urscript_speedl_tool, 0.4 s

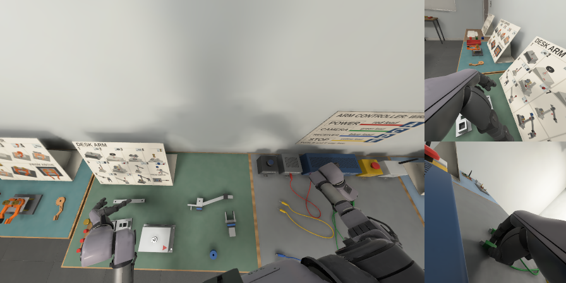R 717 836 65, 28 94 -20, 70 -34 -62, 4, tips 15 38 124, 21 57 125, 5 57 125, -11 40 63, -27 38 56. L -416 663 22, 11 79 60, 99 -15 2, 96, tips 15 12 123, 26 -105 124, 5 -106 125, -16 -106 122, -40 -102 103. Base. Head -18 65. Camera 1656, 0 91 42, 100 0 0

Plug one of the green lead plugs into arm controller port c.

speedl(in_tool([0.003, 0.019, -0.064, 0.00, 0.00, 0.00]), a=5) # right
rq_move(255) # right
set_thumb([-0.001, -0.015, 0.008]) # right
set_index([0.000, 0.006, 0.004]) # right
set_middle([0.000, 0.008, 0.003]) # right
set_ring([0.000, 0.001, -0.007]) # right
set_little([0.000, 0.001, -0.006]) # right
speedl(in_tool([0.000, 0.000, 0.000, 0.00, 0.00, 0.00]), a=5) # left
rq_move(0) # left
set_thumb([0.000, 0.000, 0.000]) # left
set_index([0.000, 0.000, 0.000]) # left
set_middle([0.000, 0.000, 0.000]) # left
set_ring([0.000, 0.000, 0.000]) # left
set_little([0.000, 0.000, 0.000]) # left
set_base([0.000, 0.000, 0.000])
set_head([0.00, 0.00])
